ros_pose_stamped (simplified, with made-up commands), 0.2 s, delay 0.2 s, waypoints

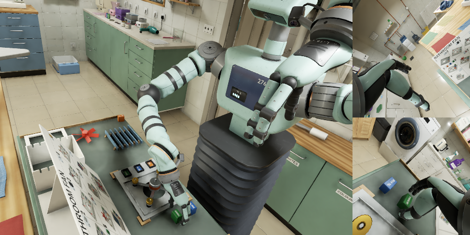R 422 71 895, 0 0 -100, 8 100 0, 51, tips 12 8 104, 18 71 105, 4 72 105. L 511 268 1368, 0 0 -100, -100 0 0, 81, tips 13 10 103, 18 -89 104, 3 -90 105. Base. Camera 797 367 1512, -62 -60 -51, -75 65 14
right_pose: {position: {x: 0.4223, y: 0.0705, z: 0.8949}, orientation: {x: -0.040, y: -0.999, z: -0.001, w: 0.001}}
right_gripper: {position: 0.0506}
right_thumb: {thumb_x: 0.0124, thumb_y: 0.0079, thumb_z: 0.1042}
right_index: {index_x: 0.0179, index_y: 0.0707, index_z: 0.1054}
right_middle: {middle_x: 0.0036, middle_y: 0.0715, middle_z: 0.1050}
left_pose: {position: {x: 0.5111, y: 0.2681, z: 1.3678}, orientation: {x: -0.707, y: 0.707, z: -0.001, w: 0.001}}
left_gripper: {position: 0.0806}
left_thumb: {thumb_x: 0.0127, thumb_y: 0.0103, thumb_z: 0.1033}
left_index: {index_x: 0.0178, index_y: -0.0890, index_z: 0.1043}
left_middle: {middle_x: 0.0034, middle_y: -0.0895, middle_z: 0.1053}
base: {forward: 0.0000, left: 0.0000, turn_left: 0.000}

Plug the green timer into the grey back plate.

right_pose: {position: {x: 0.4222, y: 0.0711, z: 0.8882}, orientation: {x: -0.041, y: -0.999, z: -0.001, w: 0.000}}
right_gripper: {position: 0.0471}
right_thumb: {thumb_x: 0.0124, thumb_y: 0.0097, thumb_z: 0.1042}
right_index: {index_x: 0.0179, index_y: 0.0697, index_z: 0.1055}
right_middle: {middle_x: 0.0036, middle_y: 0.0692, middle_z: 0.1050}
left_pose: {position: {x: 0.5112, y: 0.2679, z: 1.3678}, orientation: {x: -0.707, y: 0.707, z: 0.000, w: -0.001}}
base: {forward: 0.0002, left: 0.0001, turn_left: 0.000}
